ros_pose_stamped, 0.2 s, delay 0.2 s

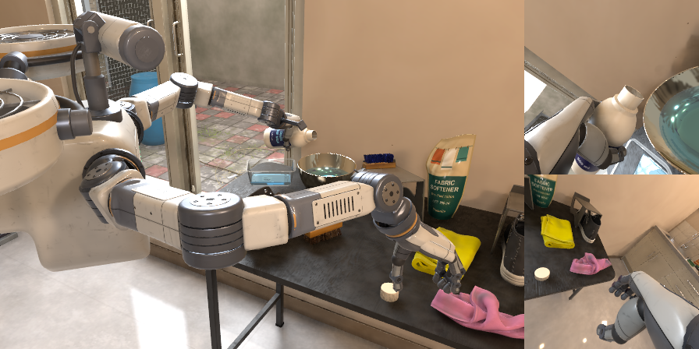R 554 -340 196, 0 0 -100, 100 -5 0, 61, tips 15 9 124, 21 85 126, 4 85 125, -12 85 122, -28 86 109. L 582 498 141, 15 34 -93, -69 -64 -34, 53, tips 17 -14 124, 20 -81 125, 4 -82 126, -13 -87 122, -28 -88 110. Camera 144 -908 711, 21 88 -43, 97 -24 -2
right_pose: {position: {x: 0.5538, y: -0.3404, z: 0.1964}, orientation: {x: -0.724, y: -0.690, z: 0.000, w: 0.001}}
right_gripper: {position: 0.0609}
right_thumb: {thumb_x: 0.0149, thumb_y: 0.0090, thumb_z: 0.1243}
right_index: {index_x: 0.0206, index_y: 0.0850, index_z: 0.1256}
right_middle: {middle_x: 0.0043, middle_y: 0.0848, middle_z: 0.1250}
right_ring: {ring_x: -0.0122, ring_y: 0.0849, ring_z: 0.1217}
right_little: {little_x: -0.0279, little_y: 0.0864, little_z: 0.1092}
left_pose: {position: {x: 0.5819, y: 0.4978, z: 0.1407}, orientation: {x: -0.906, y: 0.380, z: -0.005, w: 0.187}}
left_gripper: {position: 0.0527}
left_thumb: {thumb_x: 0.0172, thumb_y: -0.0138, thumb_z: 0.1237}
left_index: {index_x: 0.0204, index_y: -0.0814, index_z: 0.1245}
left_middle: {middle_x: 0.0039, middle_y: -0.0816, middle_z: 0.1259}
left_ring: {ring_x: -0.0126, ring_y: -0.0867, ring_z: 0.1215}
left_little: {little_x: -0.0276, little_y: -0.0882, little_z: 0.1096}

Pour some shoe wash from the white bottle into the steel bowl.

right_pose: {position: {x: 0.5536, y: -0.3407, z: 0.1963}, orientation: {x: -0.724, y: -0.690, z: 0.000, w: 0.001}}
right_thumb: {thumb_x: 0.0150, thumb_y: 0.0086, thumb_z: 0.1242}
right_index: {index_x: 0.0205, index_y: 0.0856, index_z: 0.1256}
right_middle: {middle_x: 0.0043, middle_y: 0.0847, middle_z: 0.1250}
right_ring: {ring_x: -0.0122, ring_y: 0.0850, ring_z: 0.1217}
right_little: {little_x: -0.0278, little_y: 0.0866, little_z: 0.1092}
left_pose: {position: {x: 0.5816, y: 0.4942, z: 0.1440}, orientation: {x: -0.906, y: 0.380, z: -0.006, w: 0.186}}
left_gripper: {position: 0.0381}
left_thumb: {thumb_x: 0.0197, thumb_y: -0.0598, thumb_z: 0.1087}
left_index: {index_x: 0.0203, index_y: -0.0637, index_z: 0.1226}
left_middle: {middle_x: 0.0042, middle_y: -0.0628, middle_z: 0.1218}
left_ring: {ring_x: -0.0124, ring_y: -0.0810, ring_z: 0.1214}
left_little: {little_x: -0.0281, little_y: -0.0882, little_z: 0.1095}
